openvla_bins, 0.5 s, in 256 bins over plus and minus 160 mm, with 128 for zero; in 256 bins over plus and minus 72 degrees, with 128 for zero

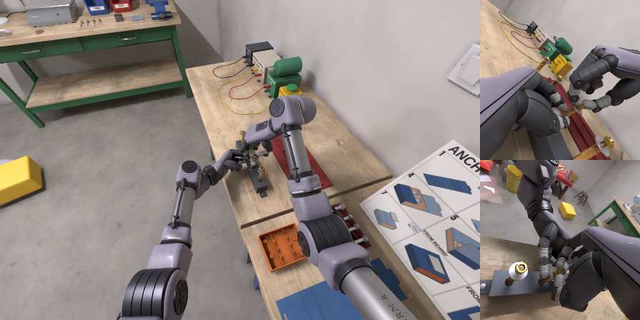R 52 -14 724, 1 62 78, -98 -14 12, 1, tips 15 34 108, 22 57 110, 5 44 70, -11 40 63, -27 38 56. L 41 5 744, 99 8 14, 2 78 -62, 4, tips 15 -37 124, 21 -57 125, 5 -56 125, -12 -41 61, -27 -39 55. Base. Head -16 52. Camera 1457, 0 -62 -78

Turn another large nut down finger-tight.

130 130 127 128 187 204 0 129 130 127 128 127 127 128 128 125 128 129 125 128 129 126 128 128 128 128 128 128 0 128 128 128 128 128 128 128 128 128 128 128 128 128 128 128 128 128 128 128 128
